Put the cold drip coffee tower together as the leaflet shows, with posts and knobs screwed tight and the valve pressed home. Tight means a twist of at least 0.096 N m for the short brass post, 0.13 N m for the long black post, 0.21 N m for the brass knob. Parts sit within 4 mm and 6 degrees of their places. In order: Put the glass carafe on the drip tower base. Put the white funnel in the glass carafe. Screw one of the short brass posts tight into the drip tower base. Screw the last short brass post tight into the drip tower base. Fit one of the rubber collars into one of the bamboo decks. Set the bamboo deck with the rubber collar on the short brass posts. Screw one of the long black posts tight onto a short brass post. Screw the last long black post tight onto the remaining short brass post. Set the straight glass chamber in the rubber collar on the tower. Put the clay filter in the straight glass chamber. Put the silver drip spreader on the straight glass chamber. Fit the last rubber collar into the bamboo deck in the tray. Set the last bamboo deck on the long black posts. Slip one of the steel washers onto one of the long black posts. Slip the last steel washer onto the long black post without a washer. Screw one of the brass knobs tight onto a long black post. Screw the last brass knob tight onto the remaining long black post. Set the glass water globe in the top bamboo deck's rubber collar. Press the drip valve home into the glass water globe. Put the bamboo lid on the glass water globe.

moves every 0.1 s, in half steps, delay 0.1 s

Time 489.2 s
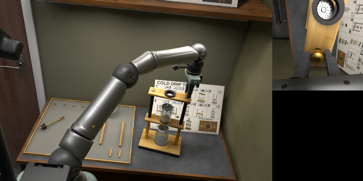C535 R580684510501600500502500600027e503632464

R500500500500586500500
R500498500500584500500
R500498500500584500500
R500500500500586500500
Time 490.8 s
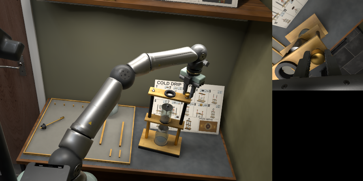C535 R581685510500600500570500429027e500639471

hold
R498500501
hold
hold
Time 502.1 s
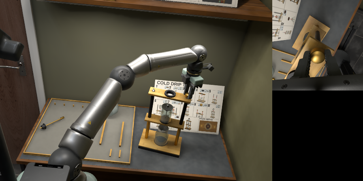C535 R581686510500600500540500408027e500641472

R502500499502566499500
R502500499502584499500
R502500501500592500500e499512511
R502500501500594500500
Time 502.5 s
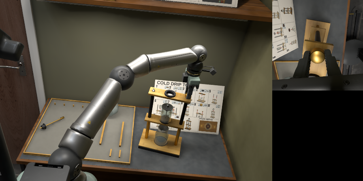C535 R581686510499600500502500400027e500641473

R502500499500594500500
R502500499500594500500
R502500499500594500500e498512509
R502500499500594500500
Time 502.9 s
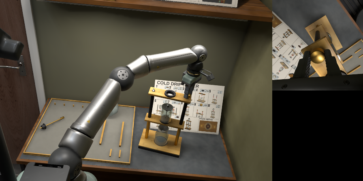C535 R581686510499600500436500423027e500643475

R502500499500594500500
R501500498500596500500
R502500499500596500500e500512506
R500500500500594500500
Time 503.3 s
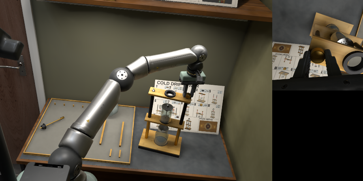C535 R581686510500600501400500494027e499645476

R500500500500594500500
R500500500500590500500
R500500500500574500500
R500500500500554500500e503510503
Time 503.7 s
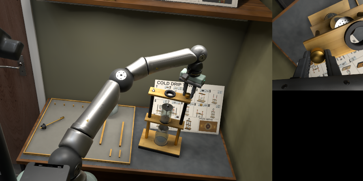C535 R581686510500600501420500560027e499647477

R500500500500528500500
hold
hold
R500500500500500500515
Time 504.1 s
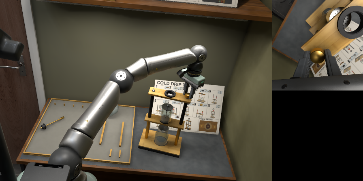C535 R581686510501600500438500578027e499648478

hold
hold
hold
R500500500500496500500
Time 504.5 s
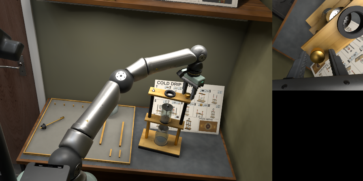C535 R581686510501600500438500578042e499648478

R500500500500478500500
R500500500500456500500
R500500500500430500500
R500500500500410500500e501494498
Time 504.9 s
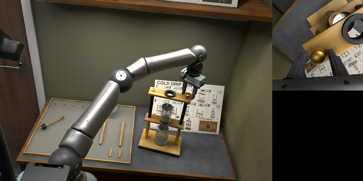C535 R581686510501600501421500561042e499648477

R499500498500402500500
R500500500500400500500
R500500500500400500500
R500500500500400500500e501494496
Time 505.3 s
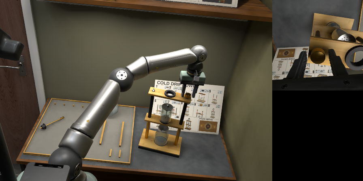C535 R581686510500600501400500490042e499646476

R500500500500400500500
R500500500500400500500
R499500498500400500500
R498500499500400500500e499492496
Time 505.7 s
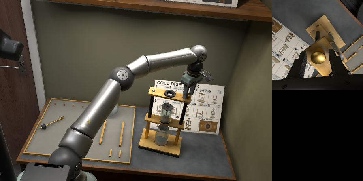C535 R581686510500600501435500424042e499644475

R498500501500400500500
R501500502500400500500
R502498499500400500500
R500498500500400500500e499492496
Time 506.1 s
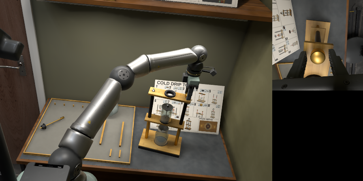C535 R581686510499600500506500400042e500641473

R498500501500400500500
R500502500500400500500
R502500499500400500500
R500498500500400500500
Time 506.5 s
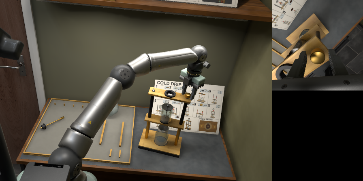C535 R581686510499600500573501432042e500639472

R498500501500400500500e500494494
R500500500500400500500
R500500500499400498500
R502500499502400499500
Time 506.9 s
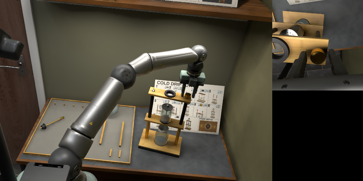C535 R581686510500600499600500502042e501638470

R500500500500398500500
R501500502500398500500e502496493
R498498501500400500500
R500500500500400500500
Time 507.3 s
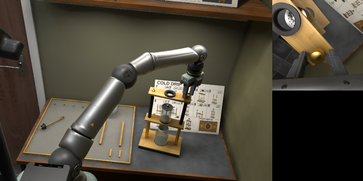C535 R581686510500600500577500564042e502635467

R502500499500400500500
R500500500500404500500
R498500501502422499500
R500500500502444499500e499498498
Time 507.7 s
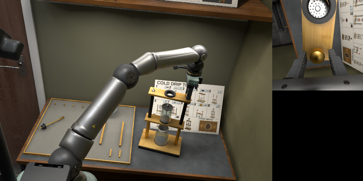C535 R581686510500600500504500600042e503634464

R502500499500470500500
hold
hold
R500500500500500500493
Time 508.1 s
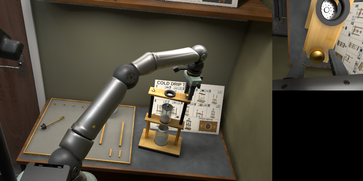C535 R581686510500600500485500599042e504633464

hold
R500502500500500500493
hold
R498500501500500500493
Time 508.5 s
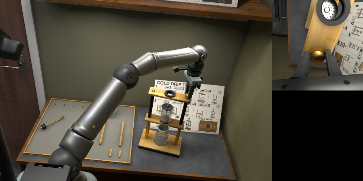C535 R581686510500600500485500599028e504633464

hold
R500500500500500500493
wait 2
R500500500500520500500
R500500500500544500500
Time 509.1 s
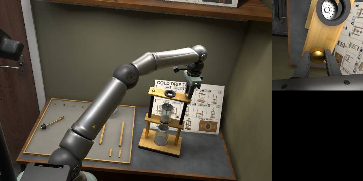C535 R581686510500600500487500599028e503633464

R498500501500568500500
R498500501500584500500
R500500500500592500500
R501500502500594500500
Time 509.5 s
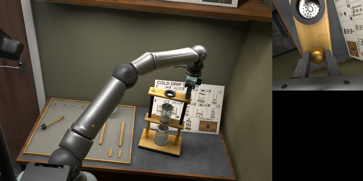C535 R581686510501600500541500591028e503634465

R501500502500594500500e495512514
R500500500500594500500
R500500500500594500500
R500500500500594500500
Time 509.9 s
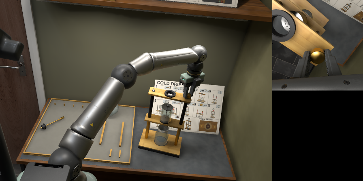C535 R581686510500600500587500550028e502636468

R501500502500594500500e495510514
R501500502500594500500
R500500500500594500500
R500500500502594499500
